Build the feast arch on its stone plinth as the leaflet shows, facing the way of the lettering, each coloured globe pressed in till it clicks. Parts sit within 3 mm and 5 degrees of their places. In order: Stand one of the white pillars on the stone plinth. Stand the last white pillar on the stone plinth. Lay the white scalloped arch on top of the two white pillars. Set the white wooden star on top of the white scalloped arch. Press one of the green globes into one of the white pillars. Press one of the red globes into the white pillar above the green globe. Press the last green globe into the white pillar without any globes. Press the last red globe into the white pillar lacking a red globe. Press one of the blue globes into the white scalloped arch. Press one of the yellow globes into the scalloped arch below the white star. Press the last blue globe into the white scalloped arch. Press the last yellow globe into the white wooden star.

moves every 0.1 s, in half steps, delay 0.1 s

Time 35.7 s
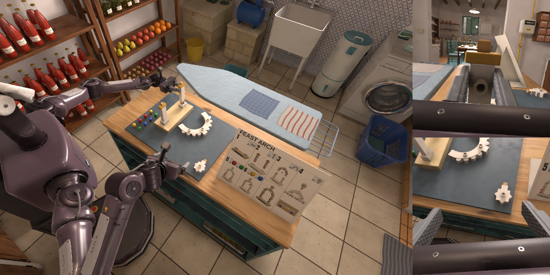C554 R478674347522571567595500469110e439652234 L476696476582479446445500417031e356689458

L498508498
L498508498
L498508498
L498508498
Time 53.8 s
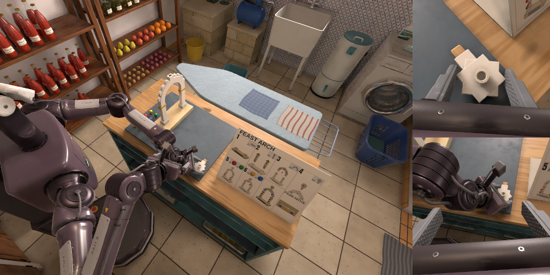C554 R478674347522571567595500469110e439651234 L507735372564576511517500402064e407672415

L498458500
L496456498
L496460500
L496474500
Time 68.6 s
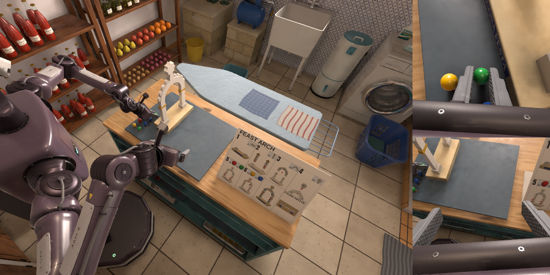C554 R478652347522571567595500469110e439629234 L436736459549577541564500423020e333659462

L498472500
L498468498
L498464500
L498466500
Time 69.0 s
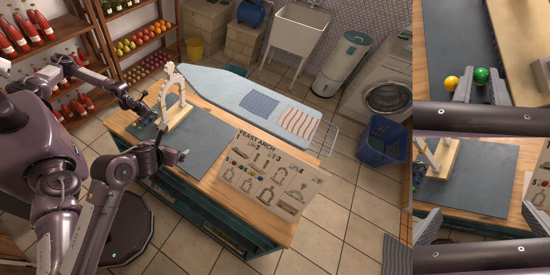C554 R478652347522571567595500469110e439629234 L436729459550577541564500423020e333657463

L498480500
hold
hold
hold
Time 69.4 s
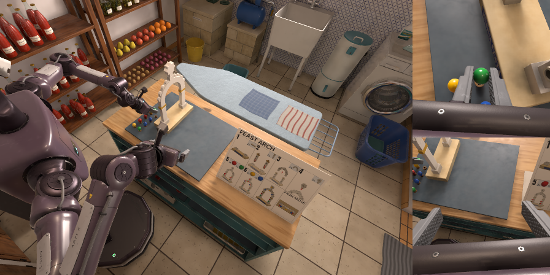C554 R478652347522571567595500469110e439629234 L436726459549577541564500423020e333656463

hold
hold
L498500498
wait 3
L498498498494496494500
L498498496485492491500
L496496494479488487500
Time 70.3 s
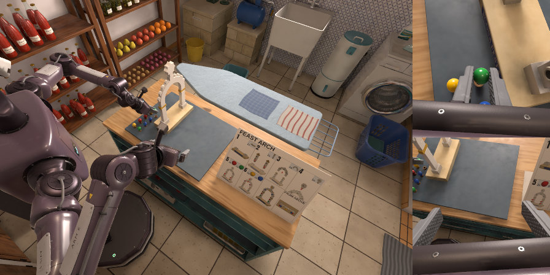C554 R478652347522571567595500469110e439629234 L436726458550577540566496425020e331656463

L496496494475486484500
L498494494473484482500
L497494492471484482500
L496494494471486482500e472490496
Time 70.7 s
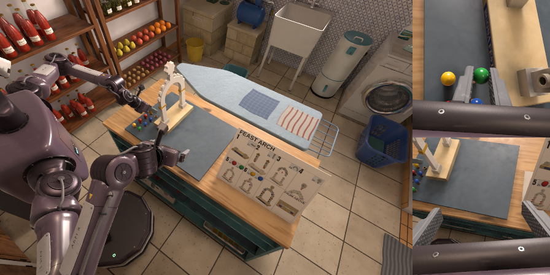C554 R478652347522571567595500469110e439629234 L436725457556577531572474436020e325656462

L496496494471486482500
L498494494471484482500
L496494494471484482500
L496494496473486482500
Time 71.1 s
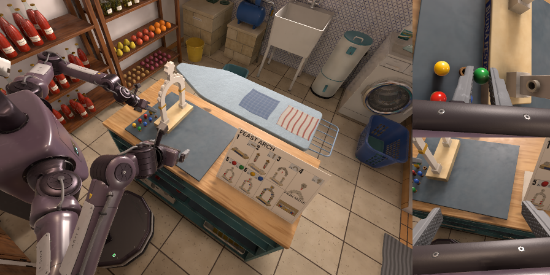C554 R478652347522571567595500469110e439628234 L436725456562575521573454450020e320655461

L496494494473486482500
L498494494471486480500
L496494496471486480500
L496492496473486480500
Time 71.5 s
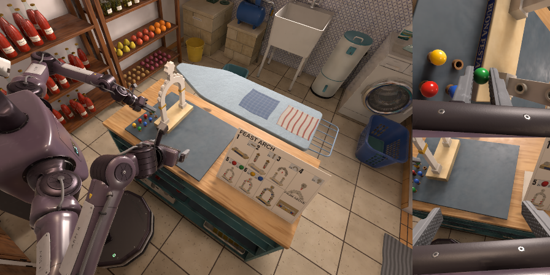C554 R478652347522571567595500469110e439628234 L435723455572569512569432474020e312654459

L498492494473486480500
L498494496471486480500
L498492496471486480500
L500492496473486480500
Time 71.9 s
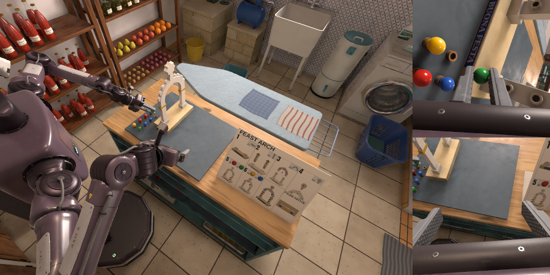C554 R478652347522571567595500469110e439628234 L435722454581559506559419498020e308653457

L502492494473488480500
L503492492473488480500
L505492492472488478500
L509492489474488478500
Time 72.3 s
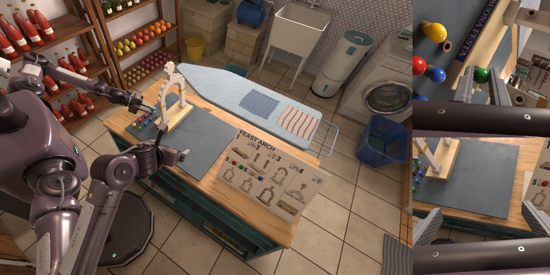C554 R478652347522571567595500469110e439629234 L436720453588547503545413521020e306655456

L511492489475490480500
L517492485479492481500
L523494482485494487500
L529496478491496493500
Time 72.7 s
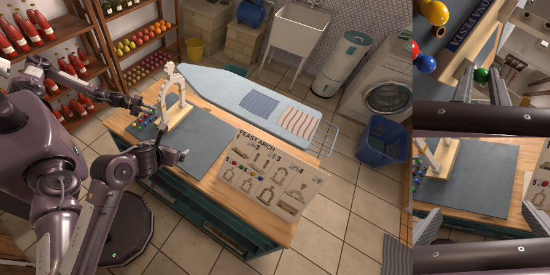C554 R478652347522571567595500469110e439629234 L439719451594534502530413539020e308659456

L531498478e530520506
L519500485e522512504
L506498494e510502503
hold
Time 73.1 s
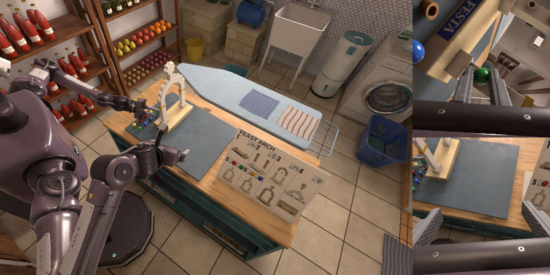C554 R478652347522571567595500469110e439629234 L445719447595532503528414542020e312662457

hold
L502496496
L506496494502498500500
L508496493
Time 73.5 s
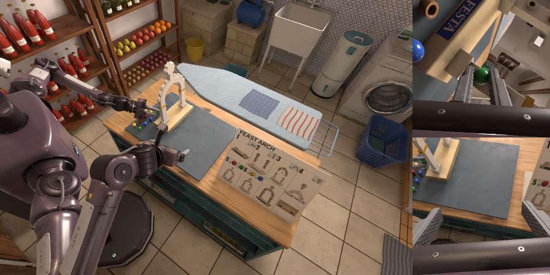C554 R478652347522571567595500469110e439629234 L445719447595532503528413542020e313662458

L508498493
L506498496
L506498494
L504498494502500502500
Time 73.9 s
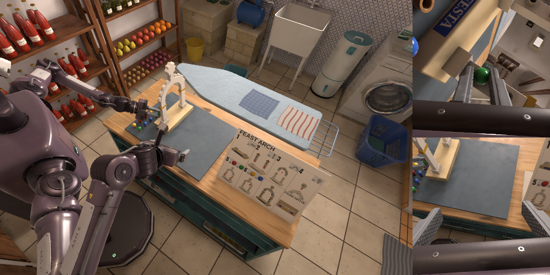C554 R478652347522571567595500469110e439629234 L447719446595532504528413541020e314663458

L502496496502500504500
L502498496502500504500
L504498494
hold
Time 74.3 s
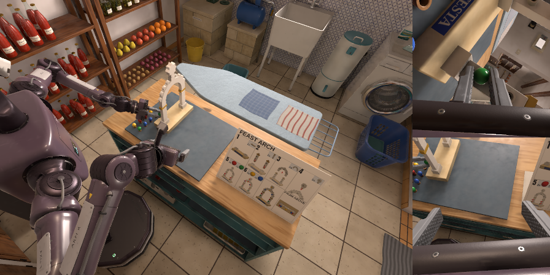C554 R478652347522571567595500469110e439629234 L448718445594534505530413540020e315663458

hold
hold
L498500498496502494500
L494500500493502490500
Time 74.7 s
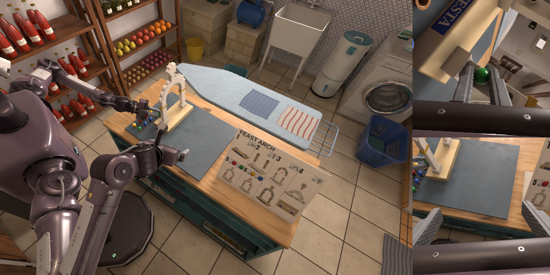C554 R478652347522571567595500469110e439629234 L448718445594533504529413541020e315663458

L494500500495500492500
L494498500498500496500
L496498498498500498500
hold
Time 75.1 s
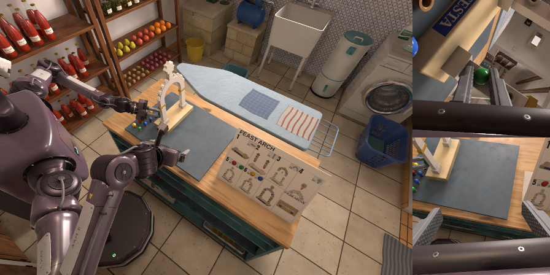C554 R478652347522571567595500469110e439629234 L447719446595530503526413543020e314663457

hold
hold
hold
L498498496502500502500
L500498496502500504500
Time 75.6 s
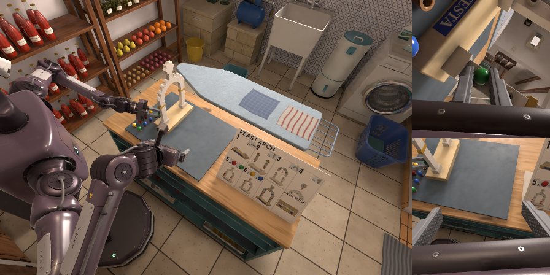C554 R478652347522571567595500469110e439629234 L447719446595530504526413542020e314663457

L500498496502500504514
L498498498502502502511
L498498498500502500500
L498498498
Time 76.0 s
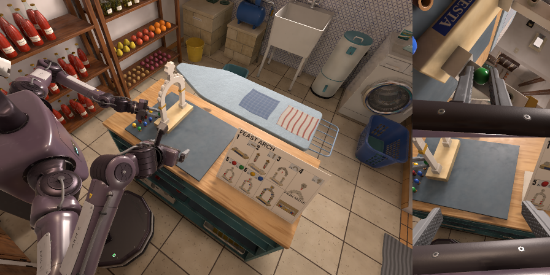C554 R478652347522571567595500469110e439629234 L447719445595532504528413541027e314663458

hold
hold
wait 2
L479498511
L461498523504500502500
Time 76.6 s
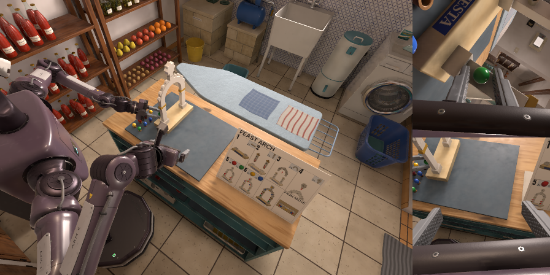C554 R478652347522571567595500469110e439629234 L447719446595532503528413542031e313662457

L457500523511504509500
L465502516517508515500
L473500510523510518500
L476502508525510520500
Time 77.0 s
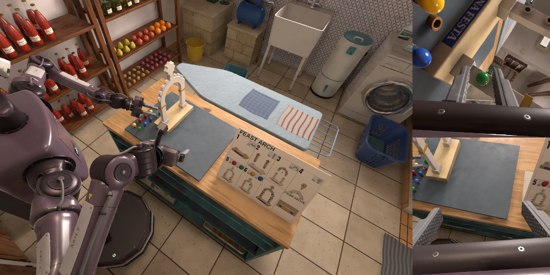C554 R478652347522571567595500469110e439629234 L439719450593538503534413534031e308657457

L478500504528512522500
L478500502528512522500
L478498500527512520500
L478500500527512520500
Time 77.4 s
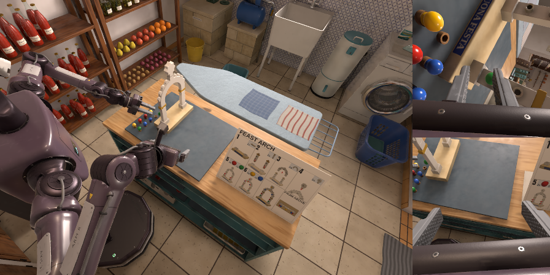C554 R478652347522571567595500469110e439629234 L435719451586552505551415512031e306653457

L480498499525512520500
L482498499527512520500
L482498497527514518500
L480500497527514518500
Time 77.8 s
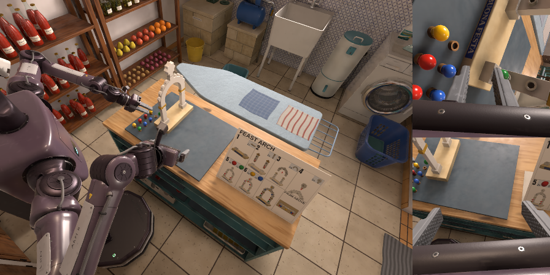C554 R478652347522571567595500469110e439629234 L430719451576564510565425487031e305651457

L480498497527514518500
L482498497527514518500
L482498499527514518500
L480498499527514518500
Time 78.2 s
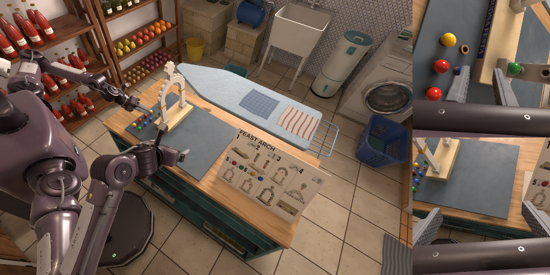C554 R478652347522571567595500469110e439629234 L426719451568571516571439465031e306650457

L480498499527514518500
L482500497529514518500
L482502499529514516500
L482502501527516516500
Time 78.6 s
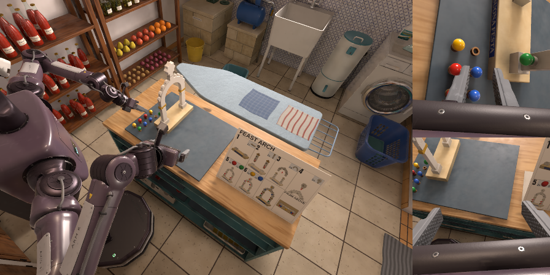C554 R478652347522571567595500469110e439629234 L422719451560576525573459446031e309651458

L484504501527516518500e523500508
L484506503527516518500
L488508505525516516500
L490514505525514516500
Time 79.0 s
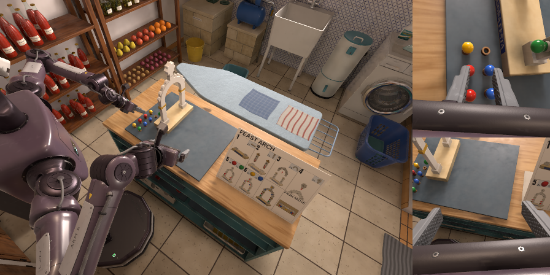C554 R478652347522571567595500469110e439628234 L419720451555577533570479432031e312651459

L492518507521512515500
L496524506517508511500
L502530506510504505500
L506532506
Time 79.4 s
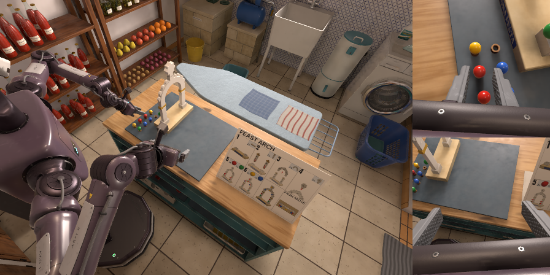C554 R478652347522571567595500469110e439628234 L418724453550577541565498424031e316653460

L504522506500500500500
L500506502
hold
hold
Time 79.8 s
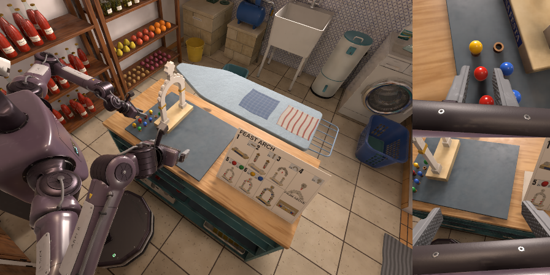C554 R478652347522571567595500469110e439628234 L419729454549577541564500423031e317655460

L502510502
L506522504
L506522504
L504518506
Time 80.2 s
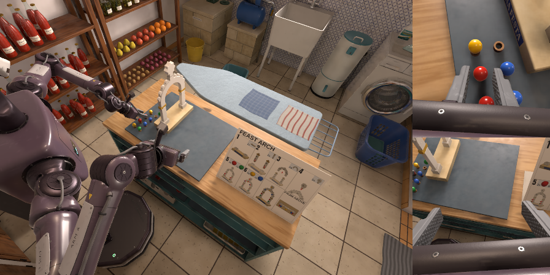C554 R478652347522571567595500469110e439628234 L420732454549577541564500423031e318657460

L502516504
L500514502
hold
L500500500
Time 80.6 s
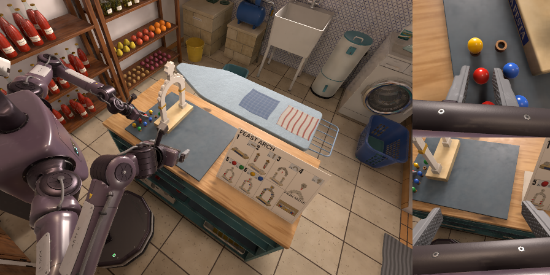C554 R478652347522571567595500469110e439628234 L421736455549577541564500423031e318658460

hold
L498498500500500500469
hold
hold
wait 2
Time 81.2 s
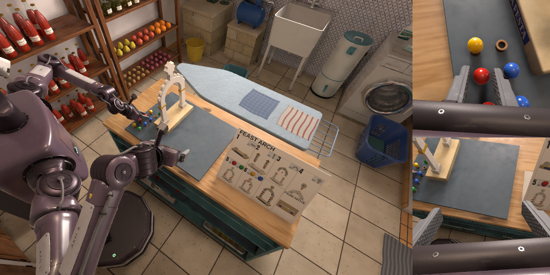C554 R478652347522571567595500469110e439628234 L421736456549577541564500423023e318657460

hold
L500494498
L498486498
L498476500
